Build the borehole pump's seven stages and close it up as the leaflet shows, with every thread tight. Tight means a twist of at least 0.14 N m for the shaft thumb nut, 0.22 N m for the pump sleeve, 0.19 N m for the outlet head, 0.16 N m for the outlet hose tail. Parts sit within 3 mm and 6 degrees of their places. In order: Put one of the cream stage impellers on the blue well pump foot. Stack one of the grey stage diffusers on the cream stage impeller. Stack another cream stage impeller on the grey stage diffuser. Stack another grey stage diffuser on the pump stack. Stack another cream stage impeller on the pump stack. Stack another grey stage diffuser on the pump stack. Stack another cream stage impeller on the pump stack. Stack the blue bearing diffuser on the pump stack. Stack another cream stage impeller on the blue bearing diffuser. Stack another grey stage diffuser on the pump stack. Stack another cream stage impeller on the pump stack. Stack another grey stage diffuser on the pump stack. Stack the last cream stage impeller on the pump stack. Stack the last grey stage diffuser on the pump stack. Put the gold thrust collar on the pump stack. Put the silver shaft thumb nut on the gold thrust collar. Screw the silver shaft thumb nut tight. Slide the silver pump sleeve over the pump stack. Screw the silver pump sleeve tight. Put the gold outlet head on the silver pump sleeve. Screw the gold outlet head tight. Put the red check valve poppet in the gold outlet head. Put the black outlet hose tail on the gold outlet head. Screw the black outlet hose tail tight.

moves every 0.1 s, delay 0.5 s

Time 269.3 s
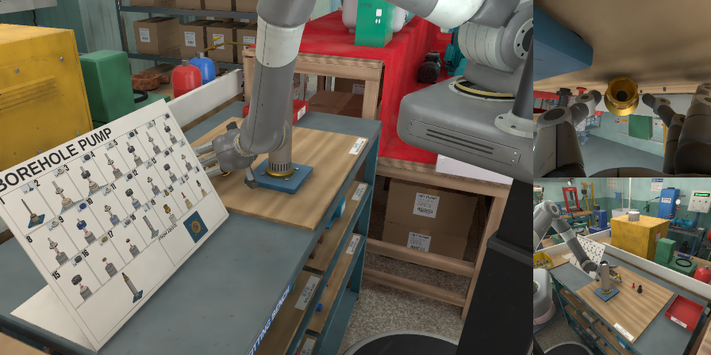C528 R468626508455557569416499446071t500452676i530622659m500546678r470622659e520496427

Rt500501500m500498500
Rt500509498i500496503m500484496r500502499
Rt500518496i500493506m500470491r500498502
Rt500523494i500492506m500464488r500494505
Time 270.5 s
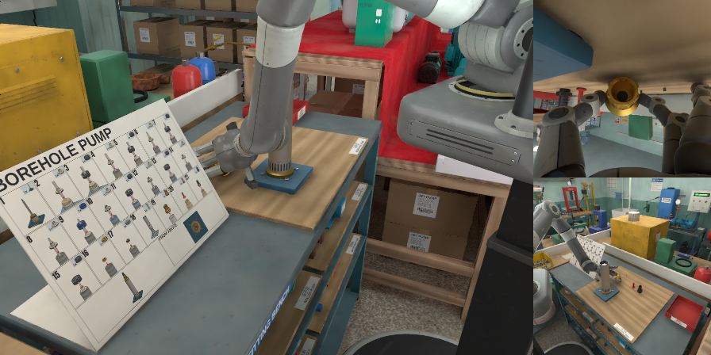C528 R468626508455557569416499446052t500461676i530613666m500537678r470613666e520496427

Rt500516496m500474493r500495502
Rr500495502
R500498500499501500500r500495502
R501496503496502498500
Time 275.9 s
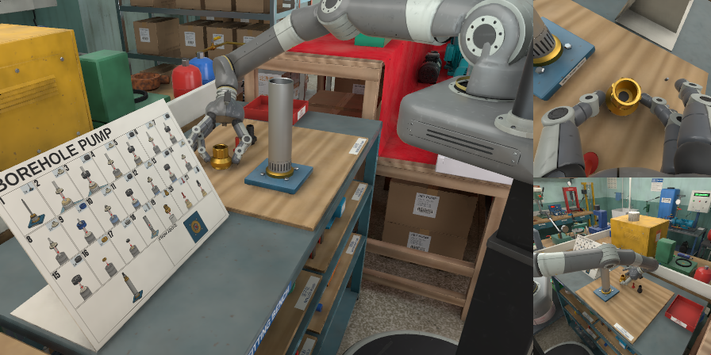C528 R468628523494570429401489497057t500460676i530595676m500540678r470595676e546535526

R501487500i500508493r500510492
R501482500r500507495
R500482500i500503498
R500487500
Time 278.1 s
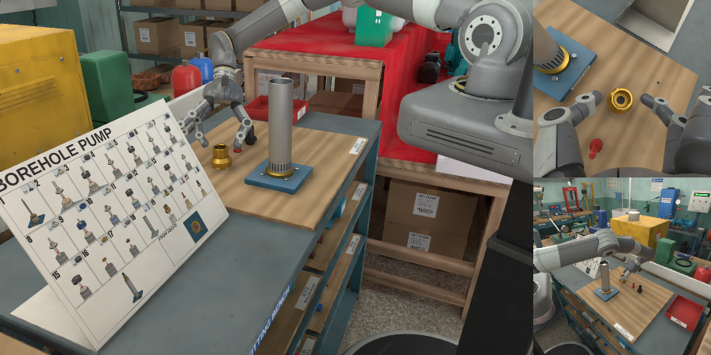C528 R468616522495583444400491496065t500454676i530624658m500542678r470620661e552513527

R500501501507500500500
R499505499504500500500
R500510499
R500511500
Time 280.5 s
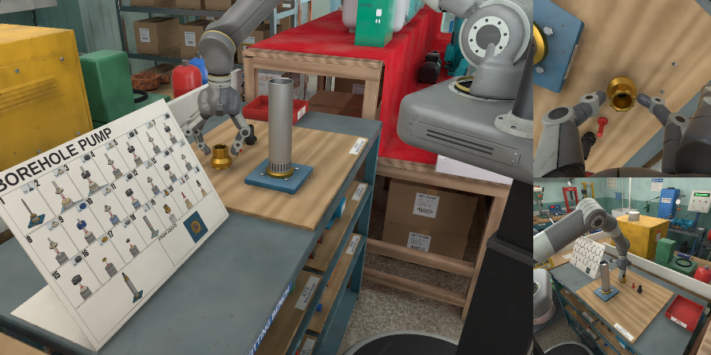C528 R468621521495600501400495497053t500460676i530625657m500537678r470625657e546489511

Rt500504499i500499501m500493498r500499501
Rt500512496i500494505m500479493r500494505
Rt500520493i500493506m500467488r500493506
Rt500522492i500492506m500466486r500492506
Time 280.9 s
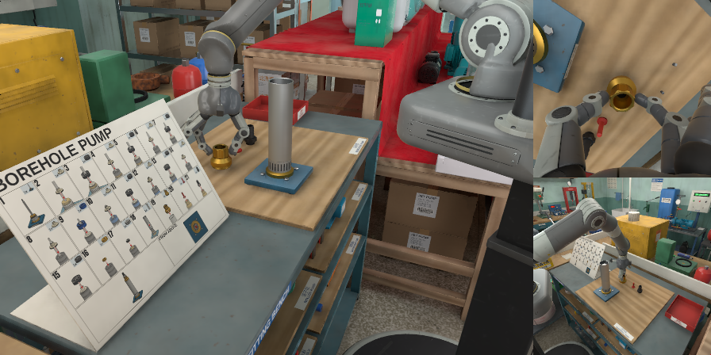C528 R468621521495600501400495496042t500466676i530625657m500531678r470625657e546489511

Rt500523492i500492506m500465486r500492506
R500498500i500492506r500492506
R500496500i500492505r500492505
R500493499i500492505r500492505
R500491499i500492505r500492505
R501491500i500492505r500492505
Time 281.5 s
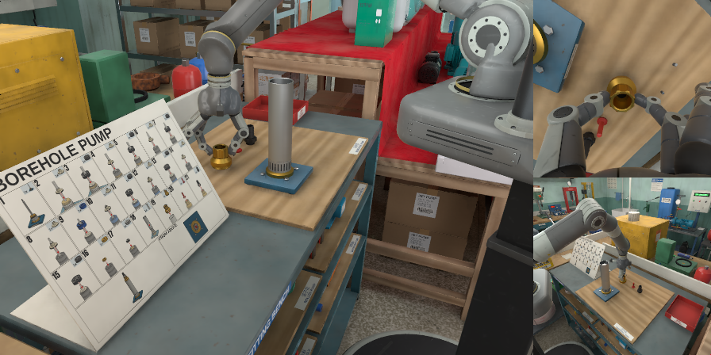C528 R468621521495600501400495496038t500468675i530618663m500529677r470618663e546489511

R501493500i500492504r500492504
R500495500
Ri500495502r500495502
hold
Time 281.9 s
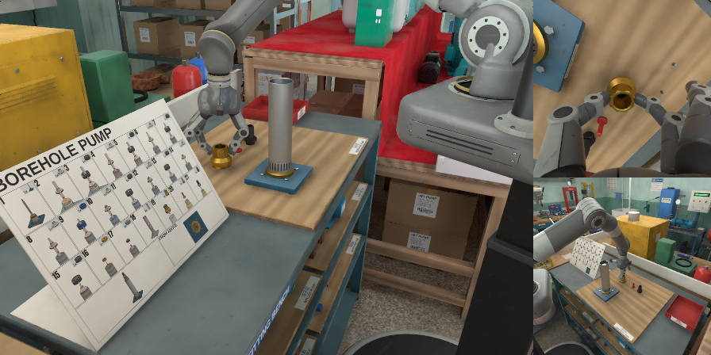C528 R468620520495600501400495496038t500468675i530608669m500529677r470608669e547489511

hold
R501494500
R501489500
R500480500
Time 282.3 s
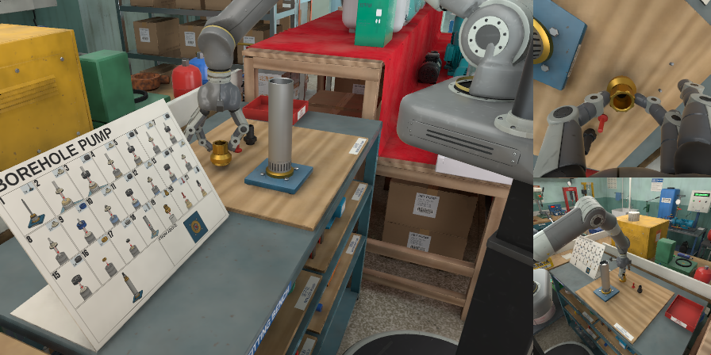C528 R468618520495600501400495496038t500468675i530598675m500529677r470598675e547487510

R500471500
R502459499
R505450498500499500500
R508448497500491500500e521475495
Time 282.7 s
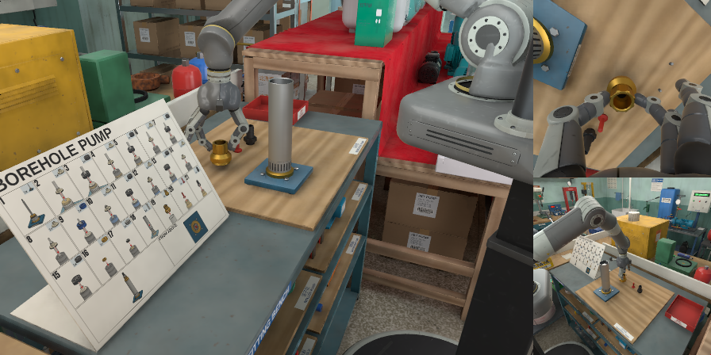C528 R468617520495600500400495496038t500468675i530596676m500529677r470596676e548487510

R511451495500480499500
R515452494500472499500
R518451492499467499500
R520449490499465499500
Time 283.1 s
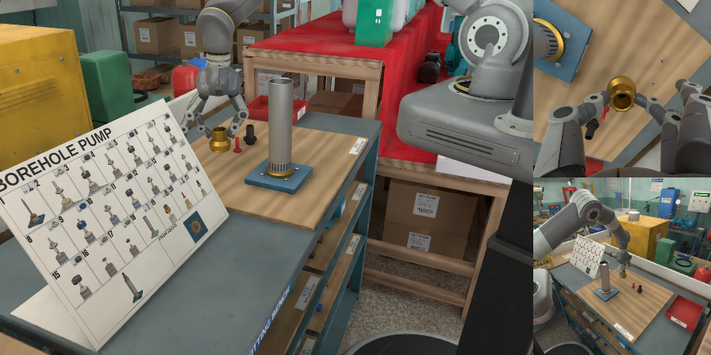C528 R468605520495600501400495496038t500468675i530596676m500529677r470596676e551480508

R521450490500465500500
R521455490500465500500
R521460490500465499500
R521465490500466498500
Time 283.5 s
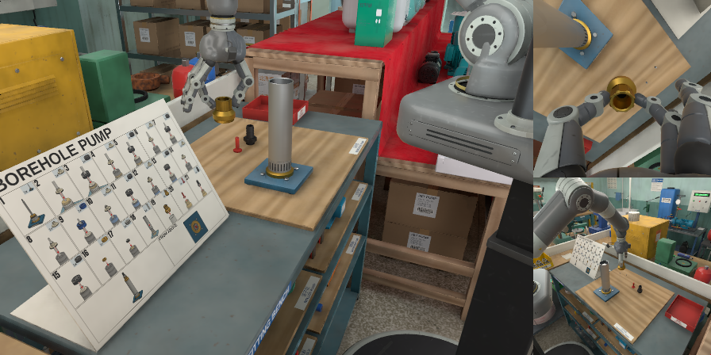C528 R473583518495600500405495469037t500468675i530596676m500529677r470596676e562468505

R523470489499468499500e523488492
R530479486499470499500e528487490
R537488483500471499500
R536498482500471499500
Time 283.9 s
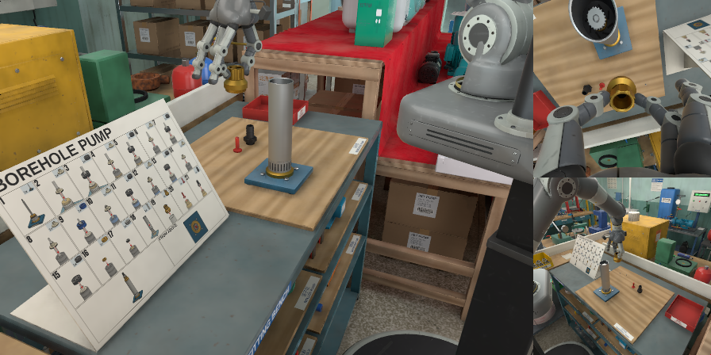C528 R482563513495600497434495425037t500468675i530596676m500529677r470596676e575458500

R532506484499472499500
R523509490499482499500
R514506495
R506502497
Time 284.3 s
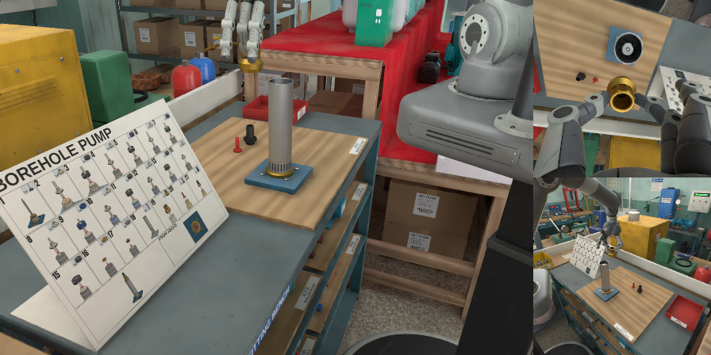C528 R492550508498600496479495402037t500468675i530596676m500529677r470596676e587451495

hold
hold
hold
hold
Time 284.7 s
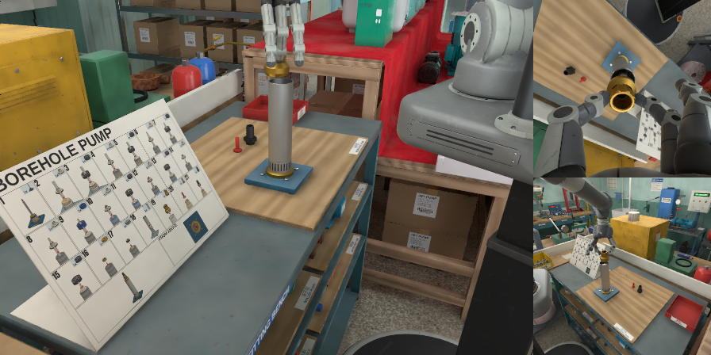C528 R506552501500600496516496401037t500468675i530596676m500529677r470596676e597446489

hold
hold
hold
hold
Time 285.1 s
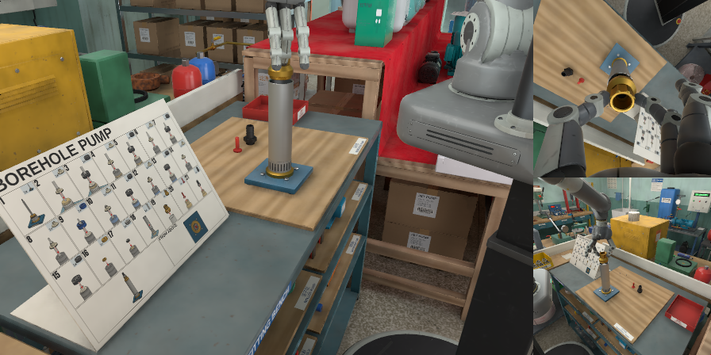C528 R508553500500600495517495402037t500468675i530596676m500529677r470596676e598446488

R501500501
R501502501
R501503501
R501502501
R501502501
R500502500
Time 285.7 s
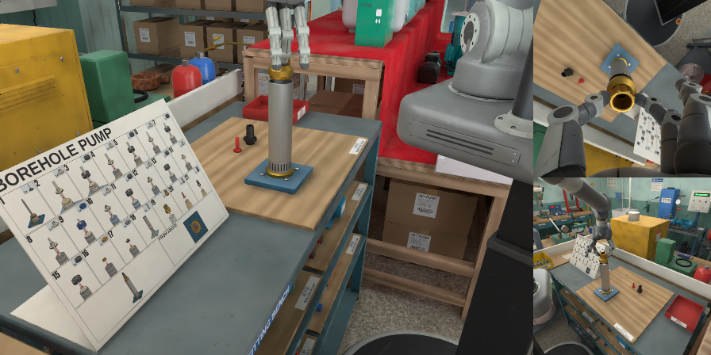C528 R508553500500600495517495402037t500468675i530596676m500529677r470596676e597446488

R500502500
R501502500
hold
hold
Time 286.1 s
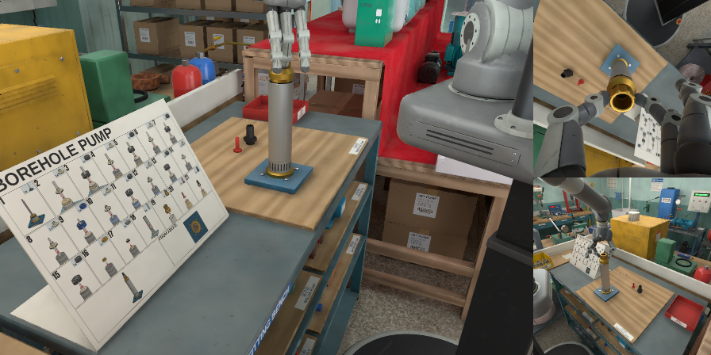C528 R508555501500600495517495402037t500468675i530596676m500529677r470596676e597446489

R501501500500513500500t500521493i500499501m500468488r500499501
R501501500500529500500t500518494m500472490
R501500499500541500500t500516495m500475492
R501500499500549500500t500515496i500499500m500477493r500499500
